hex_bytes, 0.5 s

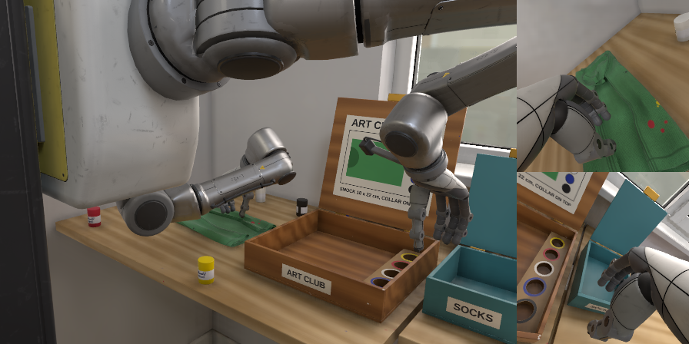R 308 298 729, 0 100 0, 82 0 57, 56, tips 13 15 134, 25 87 135, 6 87 135, -11 87 132. L -52 406 1172, -3 100 3, 74 5 -67, 30, tips 15 -27 134, 25 -73 135, 7 -74 136, -11 -74 132. Base. Camera 471, 1 25 97, 100 -2 0

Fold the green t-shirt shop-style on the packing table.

8008008008008008007598008008008008008008008008008008008007F0A3F9E2800800800B6B800800800800800800800800800800800800800800800
